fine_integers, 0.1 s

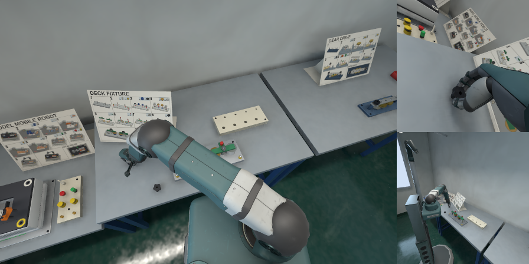R 388 544 23, 1 1 -100, 54 84 1, 26, tips 15 25 124, 25 65 125, 7 66 125. Base. Head 2 58. Camera 9 176 947, 53 2 -85, 3 -100 0
38846,54376,2347,8748,30122,175,2553,1529,2515,12411,2451,6500,12511,655,6636,12502,0,0,0,322,10134

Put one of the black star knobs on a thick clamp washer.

38870,53705,3672,8804,30118,178,1096,1724,4558,11823,2246,5589,12238,627,5664,12134,16,0,0,322,10105
